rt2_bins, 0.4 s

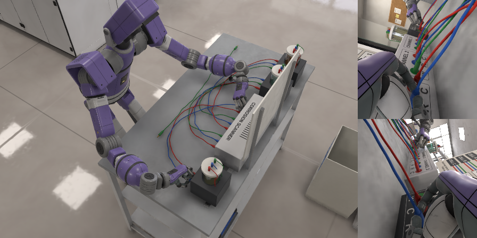R 611 -240 43, 62 29 -73, -6 94 33, 0, tips 20 36 105, 19 57 106, 7 45 63, -10 44 56. L 610 247 42, 63 -26 -73, 0 94 -34, 0, tips 20 -37 104, 19 -57 107, 7 -46 63, -10 -43 56. Base. Camera 997 -820 1331, -38 50 -78, 82 57 -3

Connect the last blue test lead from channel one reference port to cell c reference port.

0 129 128 128 128 128 128 254 128 128 128 128 128 130 128 128 128 128 128 128 129 128 128 128 128 128 255 128 128 127 128 128 129 128 128 128 128 128 128 128 128 128
